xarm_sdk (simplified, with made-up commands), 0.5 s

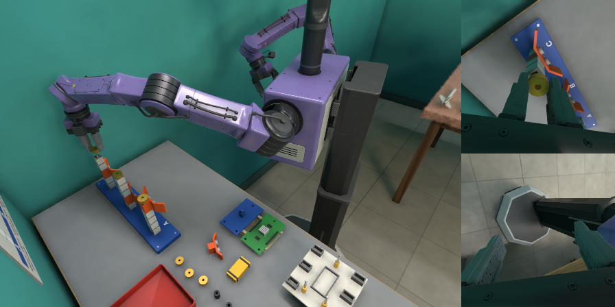R 255 -221 192, -49 -1 -87, -86 16 48, 94. L 641 407 207, 0 0 -100, -84 -54 0, 27. Base. Camera -142 796 758, 40 -65 -64, -87 -49 -6
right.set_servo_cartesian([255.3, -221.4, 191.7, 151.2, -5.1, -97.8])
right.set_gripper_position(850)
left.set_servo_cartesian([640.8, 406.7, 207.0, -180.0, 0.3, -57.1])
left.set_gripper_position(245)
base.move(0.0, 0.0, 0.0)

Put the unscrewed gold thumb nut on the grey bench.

right.set_servo_cartesian([255.0, -221.8, 191.7, 151.3, -5.0, -97.8])
left.set_servo_cartesian([617.7, 320.2, 203.2, -180.2, 0.1, -115.5])
left.set_gripper_position(1)
